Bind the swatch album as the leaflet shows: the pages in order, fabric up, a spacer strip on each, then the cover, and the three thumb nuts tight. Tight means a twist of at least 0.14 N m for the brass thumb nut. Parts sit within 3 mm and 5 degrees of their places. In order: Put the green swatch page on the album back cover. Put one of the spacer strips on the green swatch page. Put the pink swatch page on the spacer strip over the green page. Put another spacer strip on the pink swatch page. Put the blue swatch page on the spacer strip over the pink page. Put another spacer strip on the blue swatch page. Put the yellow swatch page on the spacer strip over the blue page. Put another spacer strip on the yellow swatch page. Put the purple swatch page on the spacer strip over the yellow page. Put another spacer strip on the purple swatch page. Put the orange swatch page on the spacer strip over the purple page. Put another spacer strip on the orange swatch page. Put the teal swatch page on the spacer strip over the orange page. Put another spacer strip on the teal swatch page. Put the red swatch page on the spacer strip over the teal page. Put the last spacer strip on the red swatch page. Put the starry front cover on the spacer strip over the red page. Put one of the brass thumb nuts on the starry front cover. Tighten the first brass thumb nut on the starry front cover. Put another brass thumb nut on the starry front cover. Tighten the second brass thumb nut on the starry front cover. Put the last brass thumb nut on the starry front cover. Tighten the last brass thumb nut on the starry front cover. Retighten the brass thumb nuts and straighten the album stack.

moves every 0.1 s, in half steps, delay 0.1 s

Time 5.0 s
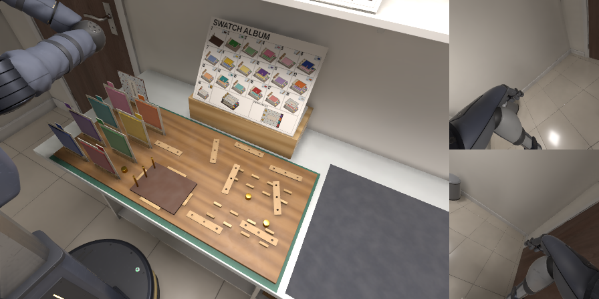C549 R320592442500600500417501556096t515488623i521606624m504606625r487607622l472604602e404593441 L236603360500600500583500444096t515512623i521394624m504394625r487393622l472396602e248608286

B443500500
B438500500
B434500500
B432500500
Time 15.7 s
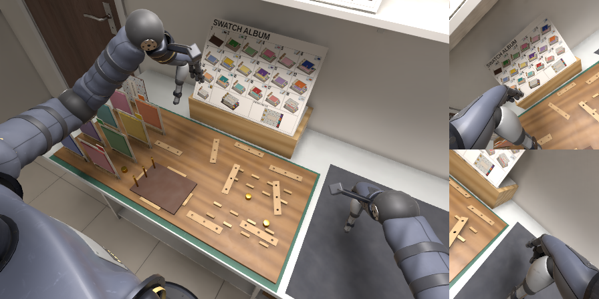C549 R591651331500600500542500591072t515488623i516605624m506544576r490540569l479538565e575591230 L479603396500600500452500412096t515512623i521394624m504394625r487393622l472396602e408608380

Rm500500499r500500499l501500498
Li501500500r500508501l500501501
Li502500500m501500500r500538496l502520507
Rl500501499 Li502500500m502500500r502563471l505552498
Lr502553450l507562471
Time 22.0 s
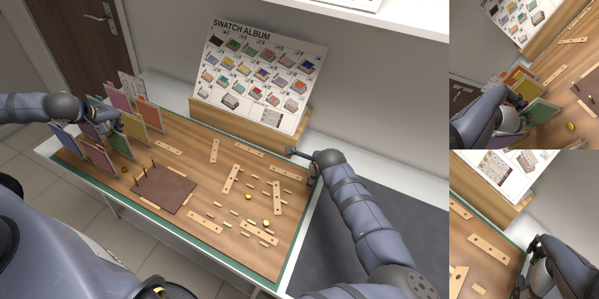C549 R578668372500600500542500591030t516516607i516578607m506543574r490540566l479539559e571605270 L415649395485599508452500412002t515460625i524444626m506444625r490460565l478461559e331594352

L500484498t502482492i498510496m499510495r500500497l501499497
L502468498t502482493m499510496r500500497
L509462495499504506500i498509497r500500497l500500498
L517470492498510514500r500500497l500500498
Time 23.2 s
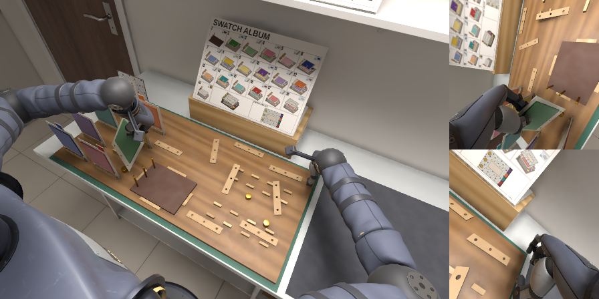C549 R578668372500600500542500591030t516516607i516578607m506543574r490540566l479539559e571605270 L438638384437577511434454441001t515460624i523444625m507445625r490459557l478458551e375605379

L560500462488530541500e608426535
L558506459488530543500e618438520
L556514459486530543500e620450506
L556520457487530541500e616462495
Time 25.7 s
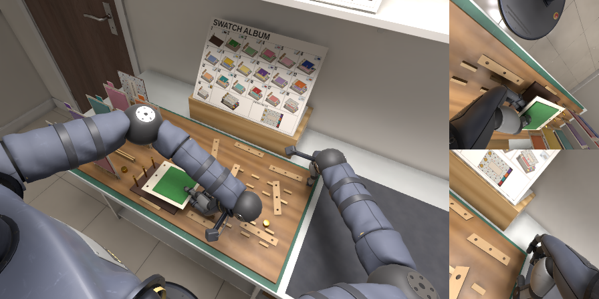C549 R578668372500600500542500591030t516516607i516578607m506543574r490540566l479539559e571605270 L479662350421504562496400502001t516460624i523444625m507445625r490458556l478458551e456600356

L476486517498502500500
L460490527496502501500
L451492532494504501500e451496546
L451496532e452500542
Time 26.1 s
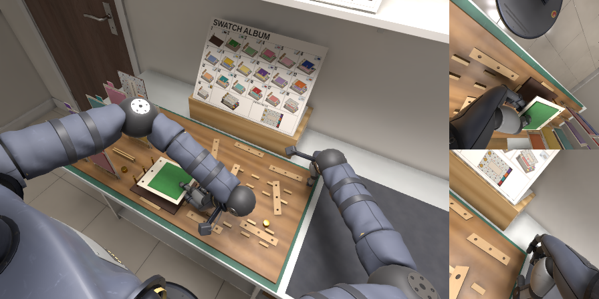C549 R578668372500600500542500591030t516516607i516578607m506543574r490540566l479539559e571605270 L474659353422505562496400504001t516460624i523444625m507445625r490458556l478458551e452598361

L462498525496502499500e459500533
L478500515
L491502507
L498506502
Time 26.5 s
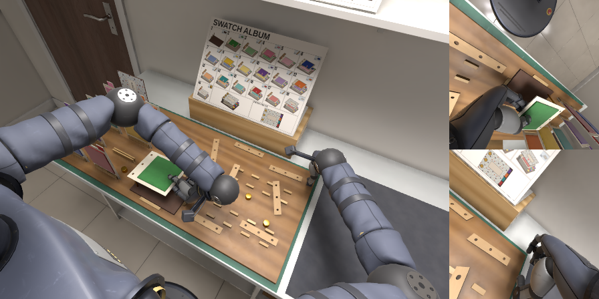C549 R578668372500600500542500591030t516516607i516578607m506543574r490540566l479539559e571605270 L466659358423508564496400507001t516460624i523444625m507445625r490458556l478458551e444598368

L500506500
L500504500
hold
hold
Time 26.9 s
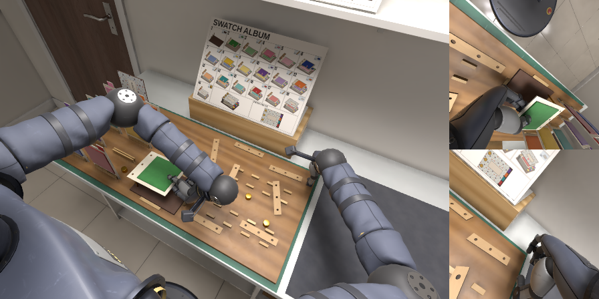C549 R578668372500600500542500591030t516516607i516578607m506543574r490540566l479539559e571605270 L466660359423507564496400507001t516460624i523444625m507445625r490458556l478458551e443598368

hold
L498504500500500502500
L498508500
L498508500
L500508500e496512499
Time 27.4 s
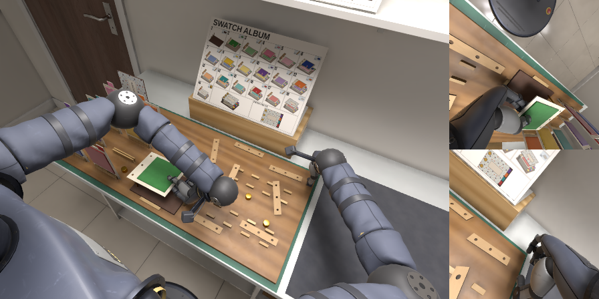C549 R578668372500600500542500591030t516516607i516578607m506543574r490540566l479539559e571605270 L465661359423507564497400507001t516460624i523444625m507445625r490458556l478458551e444599368

L500506500
L500506500
L500506500
L500508500
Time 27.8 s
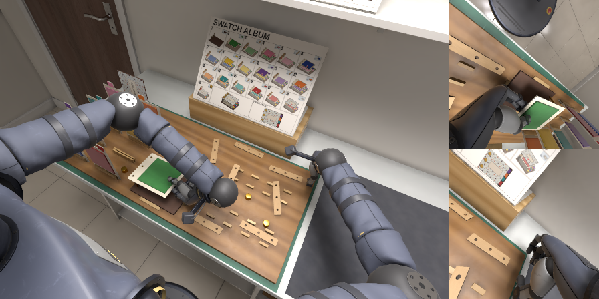C549 R578668372500600500542500591030t516516607i516578607m506543574r490540566l479539559e571605270 L465663359423507564497400507001t516460624i523444625m507445625r490458556l478458551e443601368

L498506498
L498506498
hold
hold
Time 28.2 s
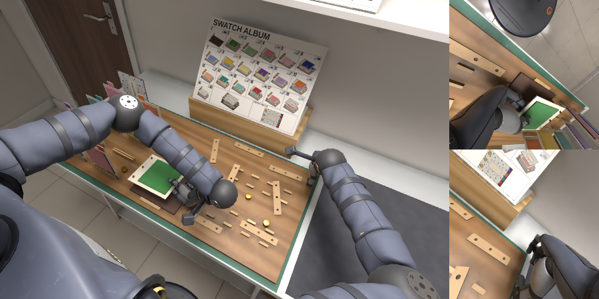C549 R578668372500600500542500591030t516516607i516578607m506543574r490540566l479539559e571605270 L465664358423507564497400507001t516460624i523444625m507445625r490458556l478458551e443602367

hold
L500514500e494522497
L500526502500500498500e490534497
L498522502497500494500e483524504
L498508502492500487500e480496515
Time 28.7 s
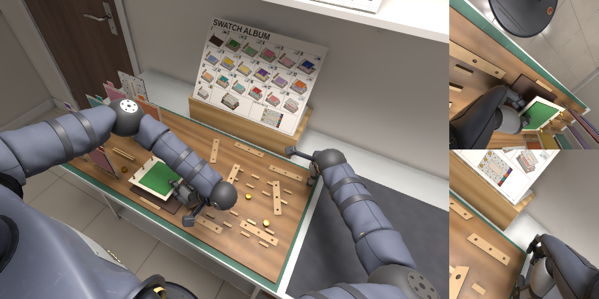C549 R578668372500600500542500591030t516516607i516578607m506543574r490540566l479539559e571605270 L465667359423507564497400507001t516460624i523444625m507445625r490458556l478458551e442606367

L496500501490500483500e481472522
L496496501490500483500e483464522
L496498501492500485500
L498498502495500489500
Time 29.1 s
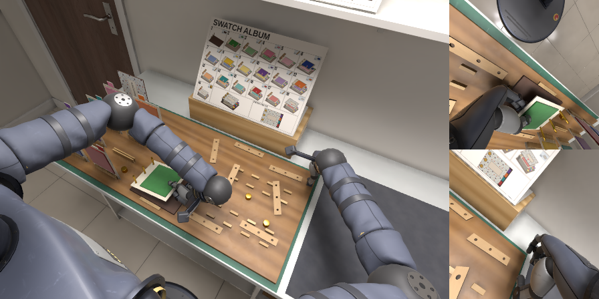C549 R578668372500600500542500591030t516516607i516578607m506543574r490540566l479539559e571605270 L465668359425520563486402514001t516460624i523444625m507445625r490458556l478458551e439602370

L498498502497500496500
L500498500
hold
Lt502483494r500499500
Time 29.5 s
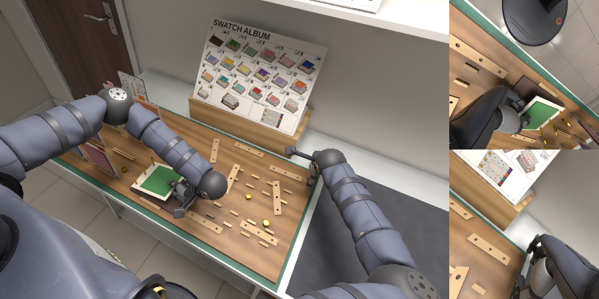C549 R578668372500600500542500591030t516516607i516578607m506543574r490540566l479539559e571605270 L465668359426525562481403516001t516460624i523444625m507445625r490458556l478458551e436601372

R498500502 Lt501487495i499507497m499507496
R491502507 Lt500496499i500502499m500502499
R480506513 L500498500t500501500i500499500m500499500r500501500
R462516525 L503496496t500502500i500498500m500498500
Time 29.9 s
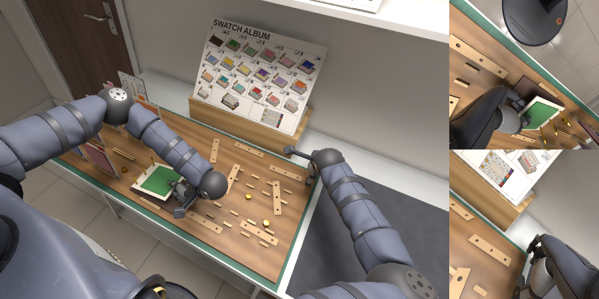C549 R577669373500600500542500591030t516516607i516578607m506543574r490540566l479539559e571605271 L465668359426525562481403516002t516461624i524444625m507444625r490457556l478458551e436601372

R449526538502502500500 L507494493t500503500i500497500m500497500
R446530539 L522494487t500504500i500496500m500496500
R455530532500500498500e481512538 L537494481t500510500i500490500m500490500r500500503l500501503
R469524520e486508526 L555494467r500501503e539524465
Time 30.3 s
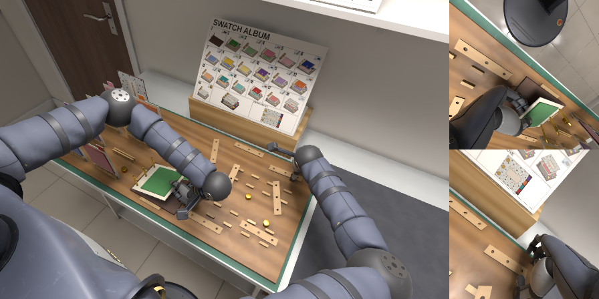C549 R566674380500600501543500590030t516516607i516578607m506543574r490540566l479539559e567609278 L468667357426525562481403516011t515465625i524439625m507440626r490459556l478458551e438601371

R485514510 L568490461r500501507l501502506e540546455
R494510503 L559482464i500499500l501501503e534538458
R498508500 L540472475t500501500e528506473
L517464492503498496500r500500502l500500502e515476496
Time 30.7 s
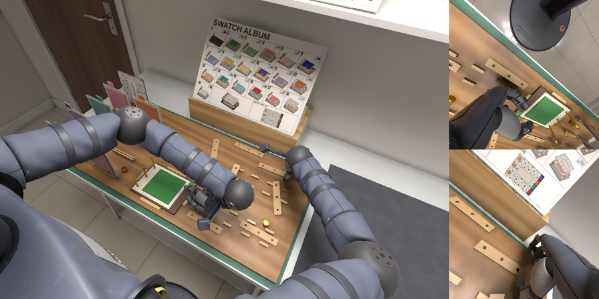C549 R563678382500600500543499590030t516516607i516578607m506543574r490540566l479539559e565611282 L481663349426525562481403516025t515473624i524432625m507432626r490460563l479460556e448607361

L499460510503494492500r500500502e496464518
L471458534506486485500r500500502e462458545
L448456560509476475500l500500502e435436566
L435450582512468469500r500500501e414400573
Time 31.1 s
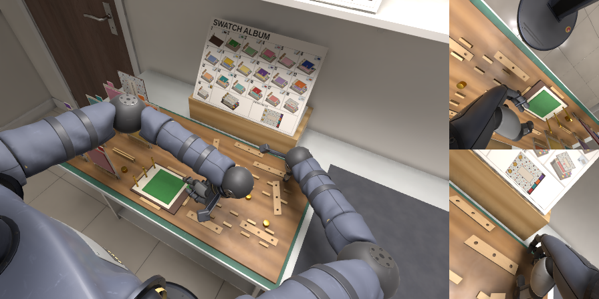C549 R563678382500600501543499590030t516516607i516578607m506543574r490540566l479539559e565611282 L476654356423531556468406509026t515473624i524432625m507432626r490460566l478461558e441597370

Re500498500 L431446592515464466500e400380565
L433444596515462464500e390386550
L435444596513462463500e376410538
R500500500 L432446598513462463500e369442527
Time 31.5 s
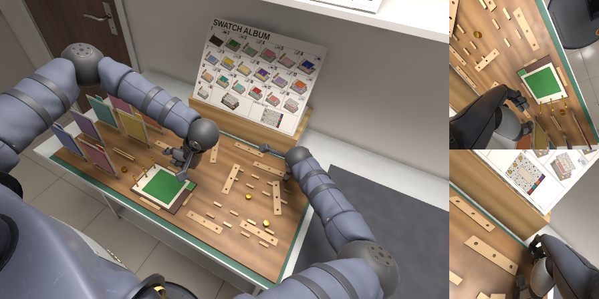C549 R563678382500600501543499591030t516516607i516578607m506543574r490540566l479539559e565611282 L461643375421547538445418487026t515473624i524432625m507432626r490460566l478461559e417573381

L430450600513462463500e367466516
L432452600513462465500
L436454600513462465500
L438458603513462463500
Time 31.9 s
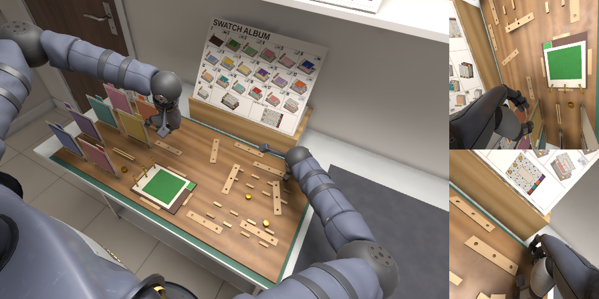C549 R563678382501600501543499591030t516516607i516578607m506543574r490540566l479539559e565611282 L448634394426563523433434465026t515473624i524432625m507432626r490460566l478461559e395569383

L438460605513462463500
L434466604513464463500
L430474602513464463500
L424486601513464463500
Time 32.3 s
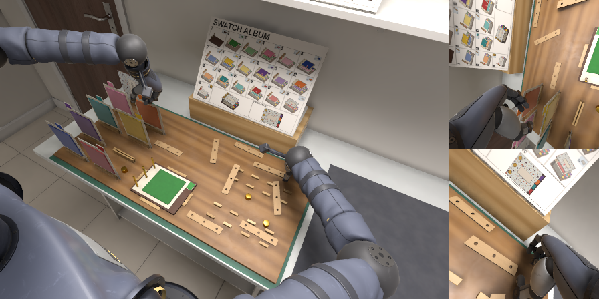C549 R563678382500600501543499591030t516516607i516578607m506543574r490540566l479539559e565611282 L435627416442580511432458440026t515473624i524432625m507432626r490460566l478461559e371570380

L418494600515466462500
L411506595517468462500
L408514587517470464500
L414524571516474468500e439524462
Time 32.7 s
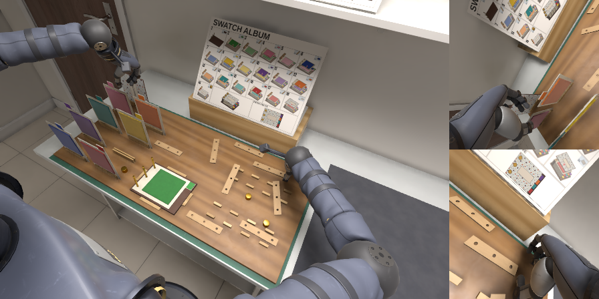C549 R563678382500600501543499591030t516516607i516578607m506543574r490540566l479539559e565611282 L417627437464593508441484420026t515473624i524432625m507432626r490460566l478461559e354576373

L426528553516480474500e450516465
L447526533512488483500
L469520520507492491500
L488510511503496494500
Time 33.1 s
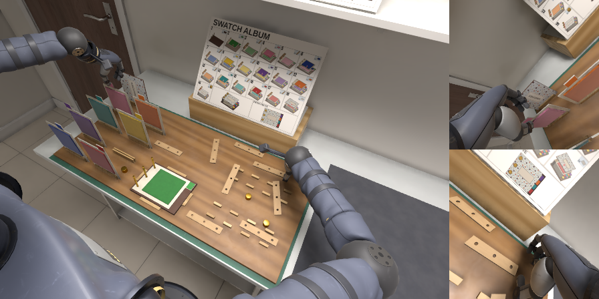C549 R563678382501600501543499591030t516516607i516578607m506543574r490540566l479539559e564611282 L403633447479597514451501413026t515473624i524432625m507432626r490460566l478461559e343580365

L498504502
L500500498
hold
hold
